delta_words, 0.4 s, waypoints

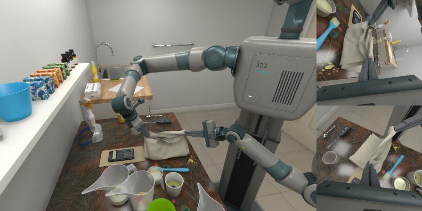R -64 557 723, 38 87 30, 53 6 -84, 2. L 163 562 739, -68 43 59, -18 -89 43, 2. Camera 1508, 0 46 89, 100 0 0

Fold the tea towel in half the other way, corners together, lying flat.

R left 4 down 22 away 37 tipnear 5 ccw 19 tipleft 3 close 2 L left 4 down 24 away 36 tipaway 8 ccw 6 tipright 1 close 2
